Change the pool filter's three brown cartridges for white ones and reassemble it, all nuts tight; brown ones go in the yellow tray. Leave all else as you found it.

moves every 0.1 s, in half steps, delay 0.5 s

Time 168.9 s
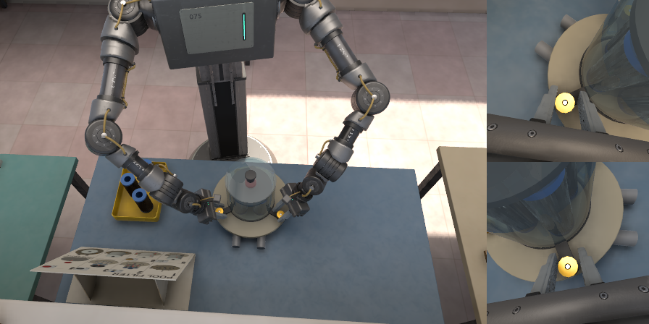C560 R476815387555582515526500403032e394720404 L521815380447582479464500593032e589723438

R562500509 L441502483500498500500
R555500521 L447500470
R519500521 L483504473
R466502511 L532500492
R437500493 L560500518
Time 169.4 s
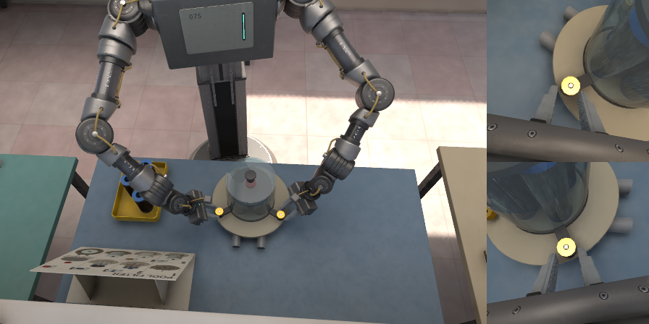C560 R468814384555582515527500404033e391718404 L529814384447582479464500593033e594722442

R444500480 L555498527
R482500478502498501500 L518498525
R536500490 L467500506
R562502509 L441502483
R555502521 L446500472
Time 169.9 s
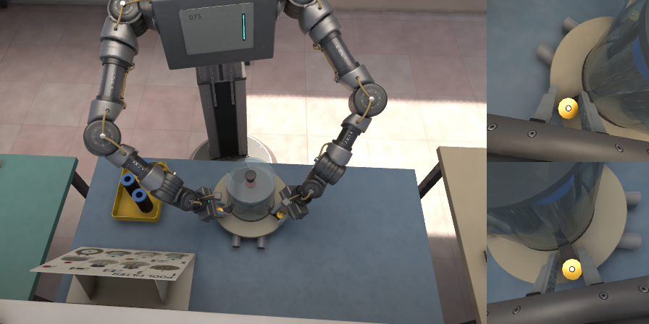C560 R473814387556582515526499404033e390719404 L524815381446582480464499593034e592723440

R522502520 L479502475
R485500509 L515500491500500500500
R469498490 L529498515
R473500486 L529498515
R488500493
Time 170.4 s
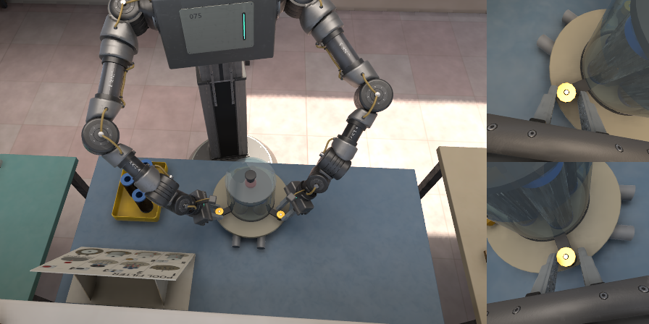C560 R473814386555582517528501404033e394719404 L525814382447582478462501593033e592723440

hold
hold
L499500502
hold
R497500500 L504500501
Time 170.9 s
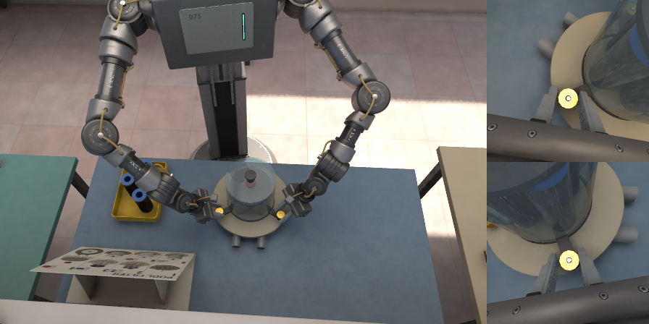C560 R472814386555582516527500404032e392719404 L525814382447582479463500593032e592723440

R480500502 L520500501
R466500501 L534500502
R475500490 L526498513
R499500482 L503498518
R539500490 L462500505
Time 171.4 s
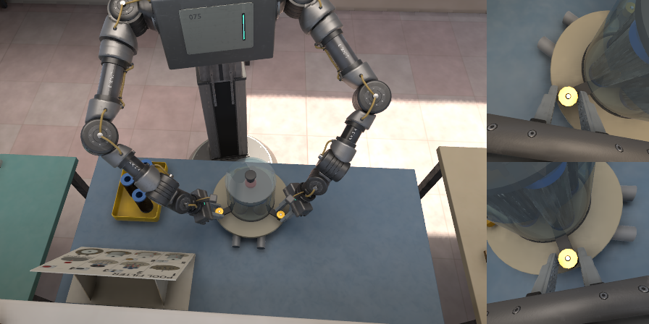C560 R472814386555582516527500404032e392719404 L525815382447582479463500593032e592723440

R565498509 L437502485
R558496521 L444502470
R519496521 L482504475
R464500510 L532502492
R437498493 L561498516
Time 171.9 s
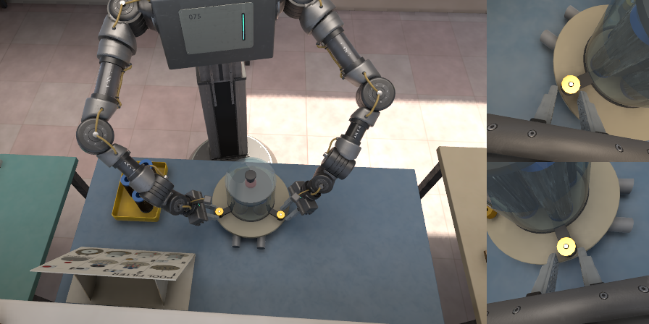C560 R468815384555582516527500404032e390718404 L529814384447582479463500593032e595722442

R447500480 L558498527498498499500
R484500479 L521498525
R536500488 L469498506
R562502509 L439500484
R556502522 L447502470
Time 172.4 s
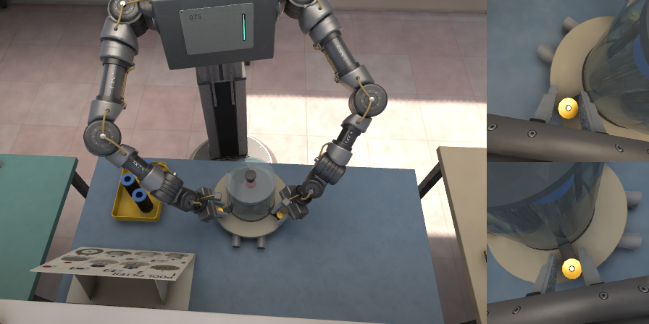C560 R472814387556582515527500404033e390719404 L524815381446582480464499593034e592723440

R521502522 L483504473
R470500509 L535500492
R438498491 L561496516
R441500478 L557496528e545484526
R475502477 L520496524
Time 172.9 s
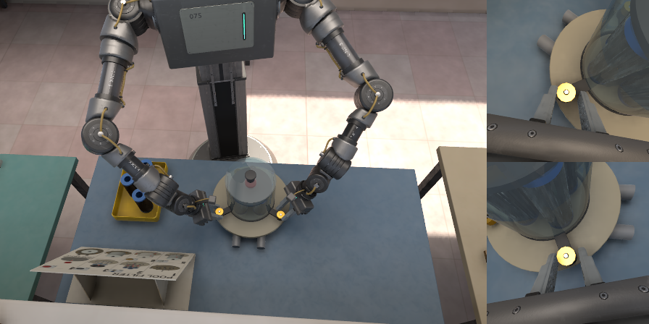C560 R474814386555582517528501404032e395719404 L523814382447582478462501593033e590724439

R528500491 L469498506
R562500509 L439500484
R555500521 L449502471
R520500524 L485504475
R468500510 L530502491
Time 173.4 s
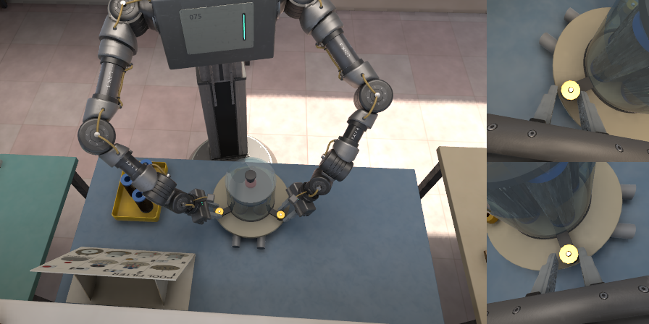C560 R468814385556582516527500404032e390718404 L529815383447582479463500593032e595722442

R437500493 L561500516
R441500478 L557500528
R468500476 L528498525
R503498490 L491498505
R528502510 L471500485
